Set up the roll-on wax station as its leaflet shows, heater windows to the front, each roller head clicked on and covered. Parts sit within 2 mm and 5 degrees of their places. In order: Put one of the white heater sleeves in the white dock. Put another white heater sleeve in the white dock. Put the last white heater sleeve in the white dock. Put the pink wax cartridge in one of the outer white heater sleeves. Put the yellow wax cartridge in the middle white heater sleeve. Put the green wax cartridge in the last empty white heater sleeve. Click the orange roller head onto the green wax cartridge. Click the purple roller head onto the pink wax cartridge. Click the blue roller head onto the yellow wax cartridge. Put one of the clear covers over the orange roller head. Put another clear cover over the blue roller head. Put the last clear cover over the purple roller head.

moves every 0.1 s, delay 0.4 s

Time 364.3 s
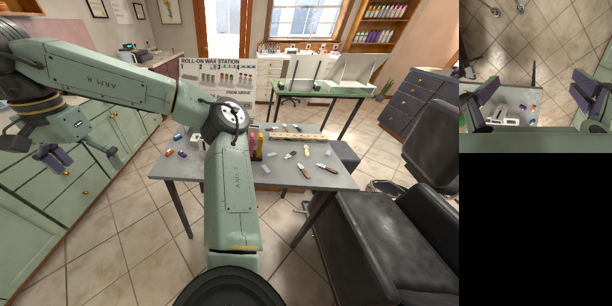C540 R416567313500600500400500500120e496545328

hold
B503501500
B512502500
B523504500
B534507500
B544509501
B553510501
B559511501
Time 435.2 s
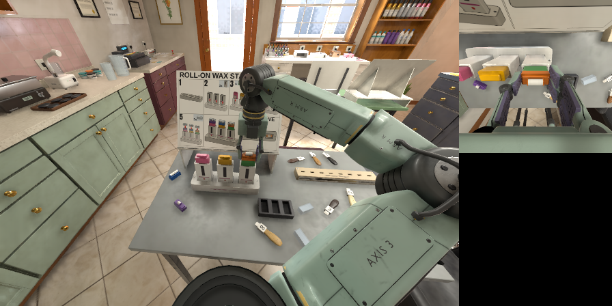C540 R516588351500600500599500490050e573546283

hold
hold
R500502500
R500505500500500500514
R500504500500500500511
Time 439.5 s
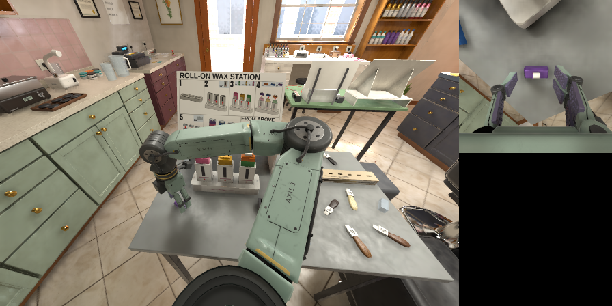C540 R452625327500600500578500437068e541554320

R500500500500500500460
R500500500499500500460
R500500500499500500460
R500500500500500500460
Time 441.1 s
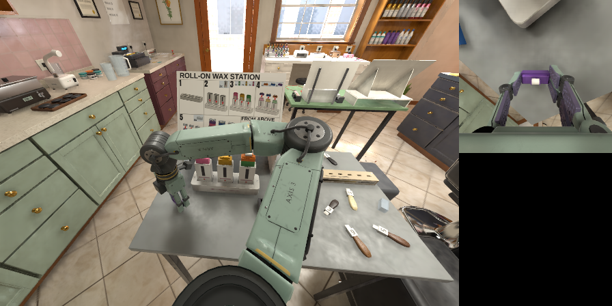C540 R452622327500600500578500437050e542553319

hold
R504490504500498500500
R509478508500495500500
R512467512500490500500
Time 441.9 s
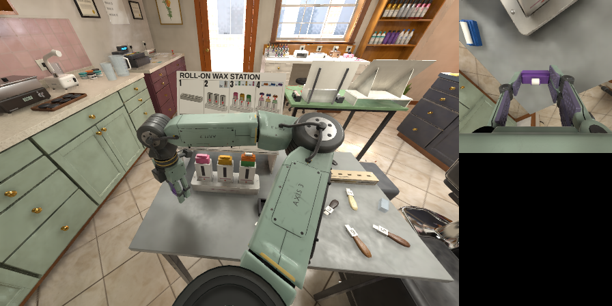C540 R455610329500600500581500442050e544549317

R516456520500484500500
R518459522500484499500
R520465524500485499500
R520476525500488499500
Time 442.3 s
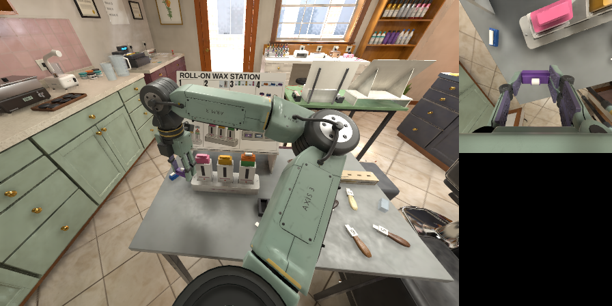C540 R461591337500600500593500462050e547546313

R518487523500491500500
R511497515501494500500
R505503508
R502504504
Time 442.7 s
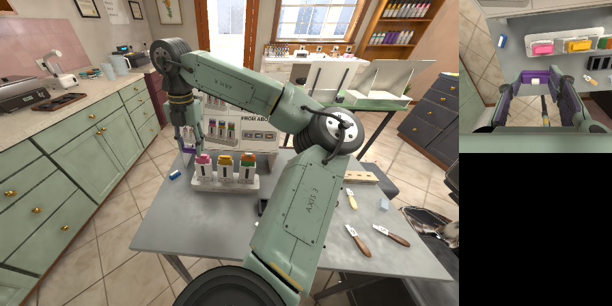C540 R469574347500600499599500484050e547544312

R501503502500500499500
hold
R500501500
hold
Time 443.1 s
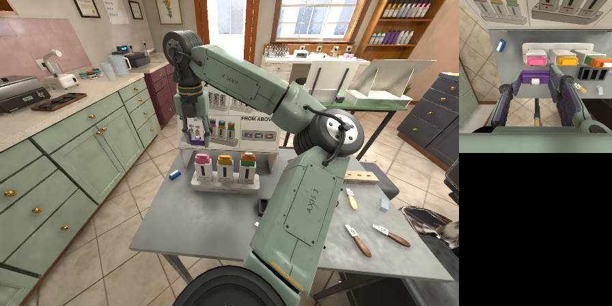C540 R473573352500600500600500491050e547545312

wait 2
R500512503
R501523506
R502527505
R502525502e508508498
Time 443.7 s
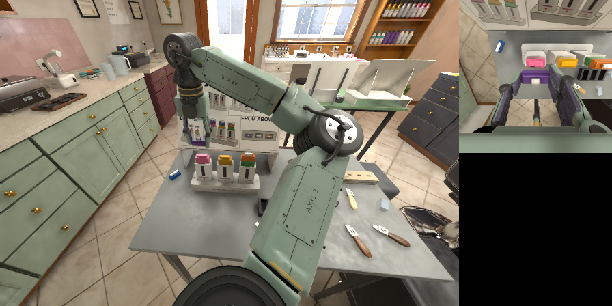C540 R473574353500600500600500491050e547545312

R500518500e506500496
R500512500e504496495
R500510500
R500509501
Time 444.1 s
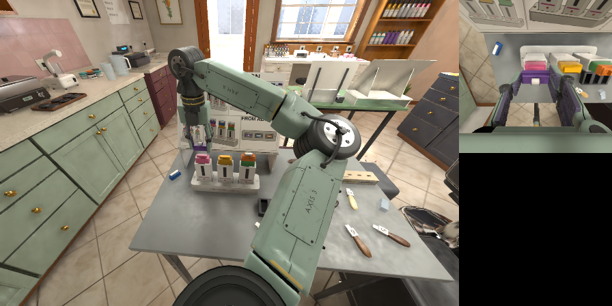C540 R474582354500600500600500491050e549549313

R500511501
R500512501
R500510501
hold
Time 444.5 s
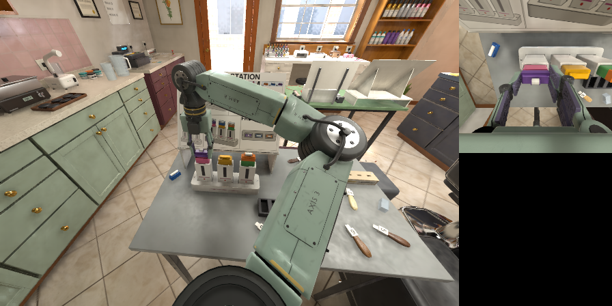C540 R474588355500600500600500491050e550549312

hold
R500505501
R501501501
R501498501
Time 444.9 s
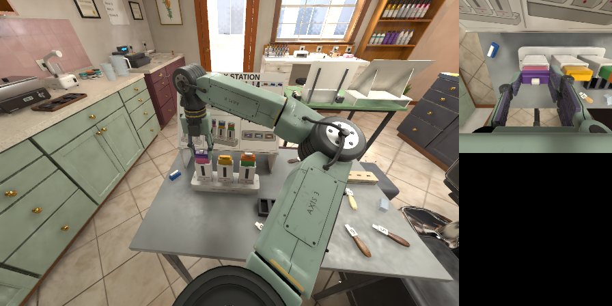C540 R474589355500600500600500491050e551549312

R500496500
R500496500
hold
R500499500
hold
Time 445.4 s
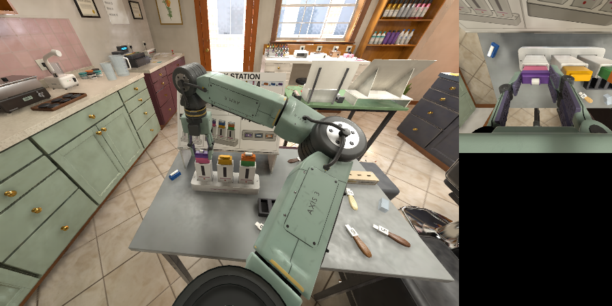C540 R474589355500600500600500491050e551549312

hold
R500502500
R500505500500500500515
R500504500500500500511
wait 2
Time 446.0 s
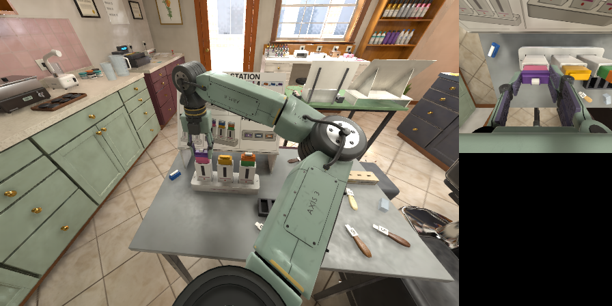C540 R474588355500600500600500491050e550549312

hold
hold
R500489500
R499478500
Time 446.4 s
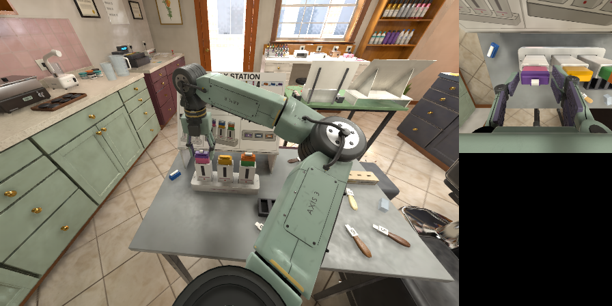C540 R474589355500600500600500491061e551549312

R498476500
R493480502500501500479
R480485506503505500500
R465490510506509499500
R454499512508512498500
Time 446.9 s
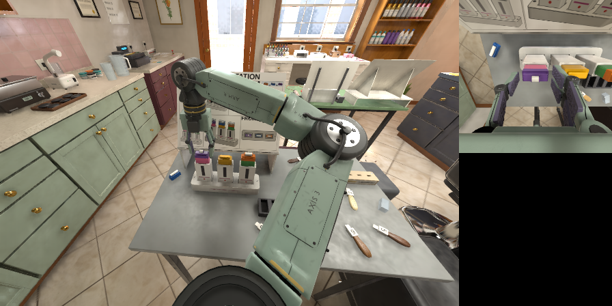C540 R474585355500600500600500491061e550547312

R448508513509515498500e458491517
R451521512509515498500e460509523
R457532510509515498500e463513521
R464543508509515497500e468512516
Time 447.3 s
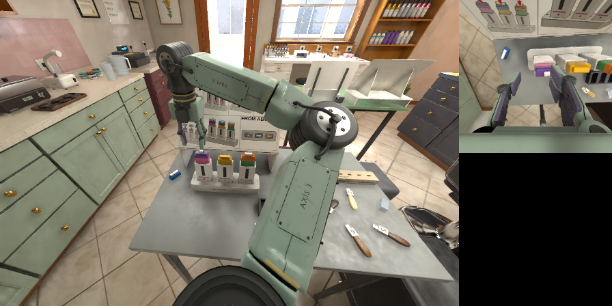C540 R465578357501600504599500484050e542541314

R473547506509515496500e472510512
R484546505508513497500e479511510
R492541504507511497500
R497533502505509498500
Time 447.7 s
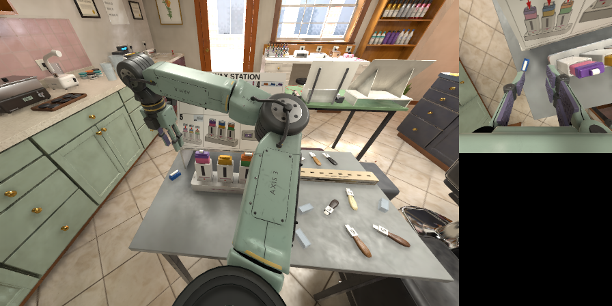C540 R444586362507599516593499462040e524542322

R499523500504506498500
R501515499502504499500
R501507500501502500500
R501503500
